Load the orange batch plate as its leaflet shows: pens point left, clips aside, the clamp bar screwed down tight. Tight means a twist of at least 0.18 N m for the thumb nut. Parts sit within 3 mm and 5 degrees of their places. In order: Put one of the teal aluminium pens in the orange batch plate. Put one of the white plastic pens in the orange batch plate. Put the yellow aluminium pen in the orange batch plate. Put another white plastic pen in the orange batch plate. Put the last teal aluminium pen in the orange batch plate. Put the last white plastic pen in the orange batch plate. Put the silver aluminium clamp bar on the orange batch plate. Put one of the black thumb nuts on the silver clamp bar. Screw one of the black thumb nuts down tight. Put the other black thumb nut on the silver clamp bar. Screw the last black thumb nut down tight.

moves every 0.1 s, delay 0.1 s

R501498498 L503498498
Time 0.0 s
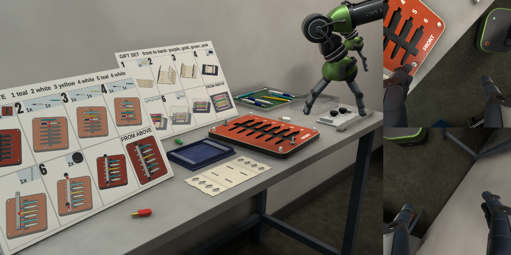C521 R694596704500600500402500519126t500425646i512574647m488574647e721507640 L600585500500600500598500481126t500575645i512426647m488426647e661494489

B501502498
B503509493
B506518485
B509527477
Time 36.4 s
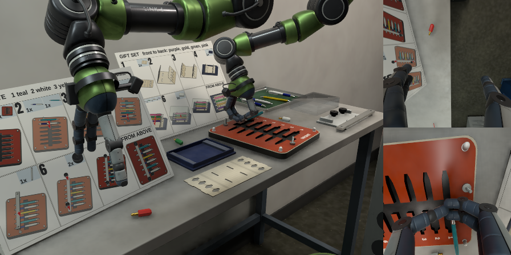C521 R540607542500600501426500567000t500494628i512503630m488503630e607519557 L462570390500600500557500418126t500575645i512426647m488426647e526510450

R505491502
R509485504
R512481505
R511485505
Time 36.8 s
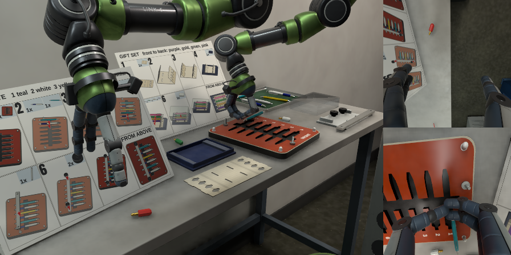C521 R541604542500600501426500567000t500494628i512503630m488503630e609520557 L462570390500600500557500418126t500575645i512426647m488426647e526510450

R507490503
hold
hold
hold
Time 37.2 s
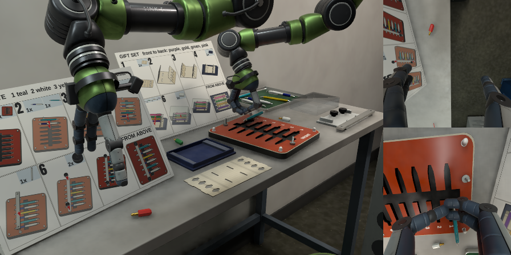C521 R543601543500600501426500567000t500494628i512503630m488503630e614523558 L462570390500600500557500418126t500575645i512426647m488426647e526510450

hold
R511497504500499501500
R520495509501499503500t500494504i500506504m500507504
R527495513502499504500t500481508i500520508m500520508
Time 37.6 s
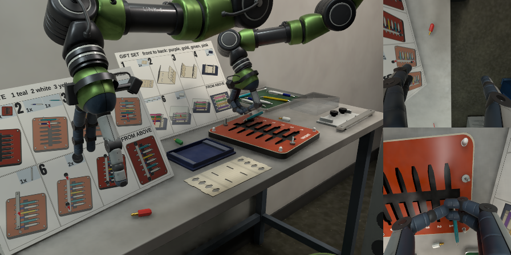C521 R544601544500600501426500567000t500494628i512504630m488503630e614523558 L462570390500600500557500418126t500575645i512426647m488426647e526510450

R528495514503498504500t500473509i500526509m500526509
R528496514503498504500t500472507i500530507m500529507
R527497514503498504500m500520503
R528499514503498504500t500490501i500512501m500512501
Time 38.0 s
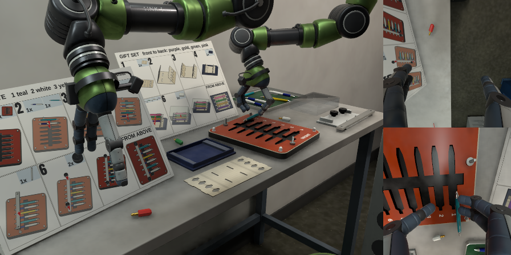C521 R552600548495600503425494565048t500466638i512531640m488531640e626529559 L462570390500600500557500418126t500575645i512426647m488426647e526510450

R528501515
R525504512502499502500
R520506509
R513506505
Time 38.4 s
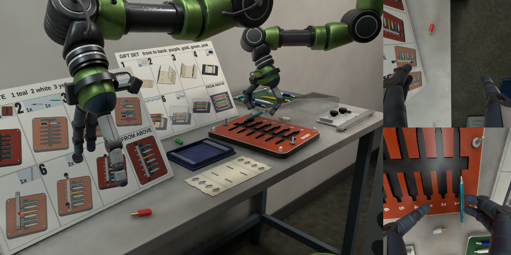C521 R560600552492600505424490564062t500460639i512539640m488539640e636533559 L462570390500600500557500418126t500575645i512426647m488426647e525510450

hold
hold
L501499500
hold
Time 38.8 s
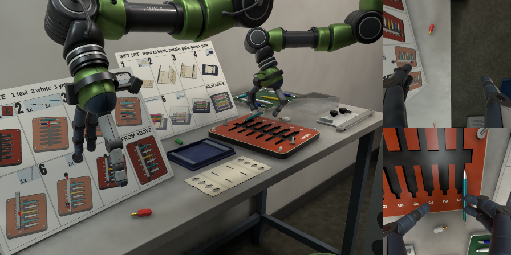C521 R562602553492599506424490564062t500460639i512539640m488539640e639533560 L462570390500600500557500418126t500575645i512426647m488426647e525510450

hold
R503501500t500496505i500504505m500505505
R504502499499500500500t500491506i500511506m500512506
R505503499499500499500
R506504499t500493503m500506503
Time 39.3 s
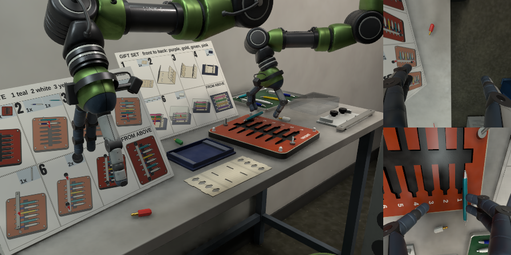C521 R562602553492599506424490564071t500456643i512544644m488544644e639533560 L462570390500600500557500418126t500575645i512426647m488426647e525510450

R506504498499500499500i500502501m500502501
R505504498499500499500
R505504498t500499500
R505503498499500499500
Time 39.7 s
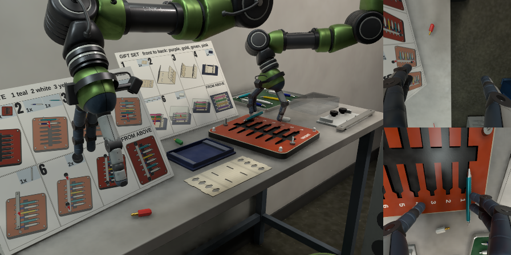C521 R563603552493600505424492564085t500449645i512550647m488551647e640534560 L462570390500600500557500418126t500575645i512426647m488426647e525510450

hold
R503501499
hold
hold
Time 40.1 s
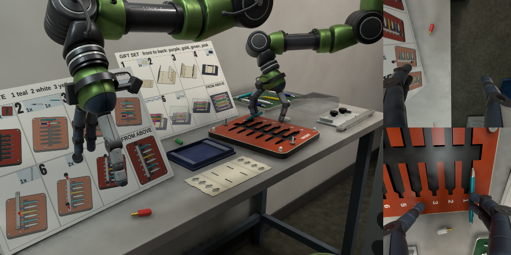C521 R564604552494600504424493564085t500448645i512550647m488551647e640534560 L462570390500600500557500418126t500575645i512426647m488426647e525510450

hold
R501500499501499500500
R500501498
R500502497
R500502498
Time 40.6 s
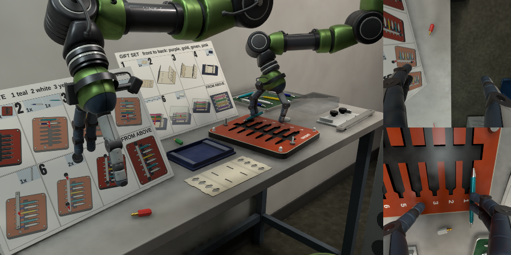C521 R564605552494600504423493564085t500448645i512550647m488551647e640534559 L462570390500600500557500418126t500575645i512426647m488426647e525510450

hold
hold
R500500501
R499500502
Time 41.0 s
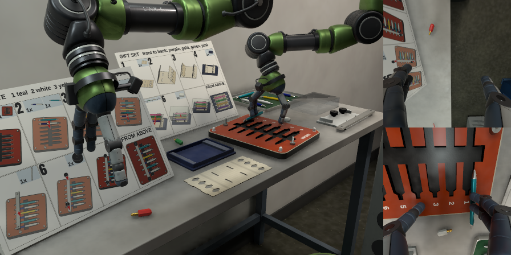C521 R564605551494600505423493564085t500448645i512550647m488551647e639533559 L462570390500600500557500418126t500575645i512426647m488426647e525510450

R498500503
R498500504
R498500504
R497501504
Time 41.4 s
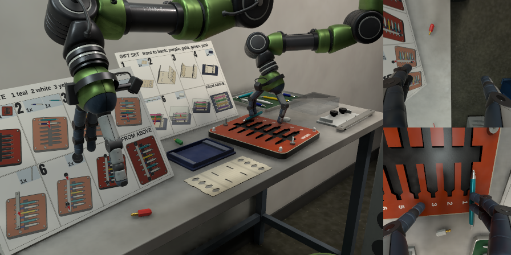C521 R563605552494600505423492563085t500448645i512550647m488551646e639533560 L462570390500600500557500418126t500575645i512426647m488426647e525510450

R497501504
R497501504
R497500503
R497500503
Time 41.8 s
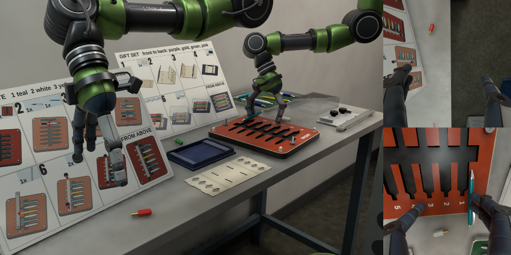C521 R562605553494600505423492563085t500448645i512551647m488551646e637533560 L462570390500600500557500418126t500575645i512426647m488426647e525510450

hold
R498500502
hold
hold
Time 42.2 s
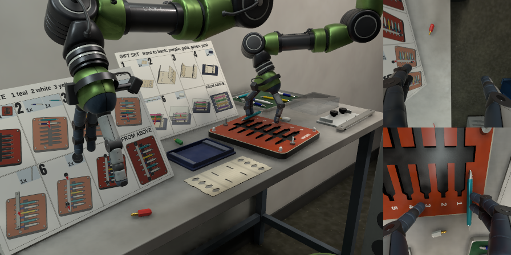C521 R561605554494600505423492564085t500448645i512551647m488551646e636533560 L462570390500600500557500418126t500575645i512426647m488426647e525510450

hold
hold
hold
hold
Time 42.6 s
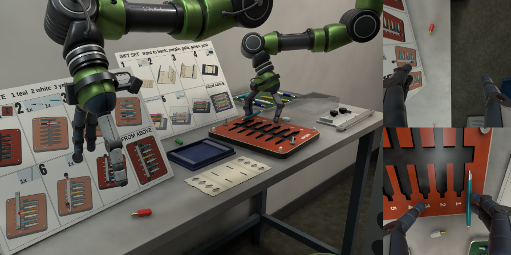C521 R560605554494600505423492564085t500448645i512551647m488551646e636532560 L462570390500600500557500418126t500575645i512426647m488426647e525510450

R501498500
R502496500
R502493500
R502492500
